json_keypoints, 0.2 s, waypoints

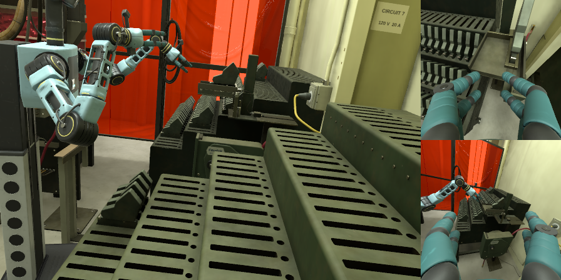R 402 -148 696, 56 83 -7, 82 -53 24, 112, tips 19 -66 131, 19 66 131, -19 66 131, -19 -66 131. L 634 388 561, 79 1 -61, 1 -100 0, 35, tips 18 26 131, 19 -26 131, -19 -26 131, -19 26 132. Base. Camera 381 -1405 742, 22 93 -31, 97 -20 11
{"right": {"points": [335.8, -247.2, 704.8, 348.8, -113.1, 680.6, 456.2, -182.5, 712.0], "thumb": [18.6, -65.9, 131.2], "index": [18.6, 65.7, 131.2], "middle": [-18.6, 65.7, 131.2], "ring": [-18.6, -65.7, 131.2]}, "left": {"points": [538.5, 386.0, 634.3, 634.0, 359.8, 561.2, 633.3, 415.2, 561.3], "thumb": [18.4, 25.9, 131.4], "index": [18.6, -25.7, 131.1], "middle": [-18.6, -25.8, 131.4], "ring": [-18.6, 26.4, 131.7]}, "base": [0.0, 0.0, 0.000]}

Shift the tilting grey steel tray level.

{"right": {"points": [335.5, -247.1, 704.6, 348.7, -113.1, 680.3, 456.0, -182.6, 711.8]}, "left": {"points": [531.9, 385.8, 636.2, 626.7, 359.3, 562.3, 626.1, 414.7, 562.3], "index": [18.6, -25.2, 131.1], "middle": [-18.6, -25.9, 131.4], "ring": [-18.6, 26.2, 131.7]}, "base": [0.1, -0.1, 0.000]}
